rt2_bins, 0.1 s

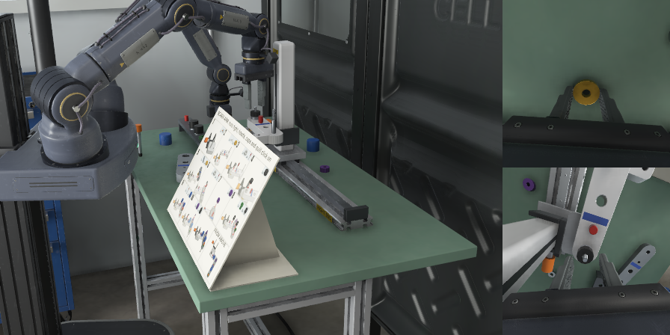R 509 179 209, 0 0 -100, -77 -64 0, 39. L 399 469 18, 1 0 -100, 32 -95 0, 41. Base. Camera 471 -1604 664, 1 94 -34, 100 -2 -2

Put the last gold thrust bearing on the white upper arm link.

0 119 127 132 128 128 127 164 130 122 138 128 128 126 184 128 128 128
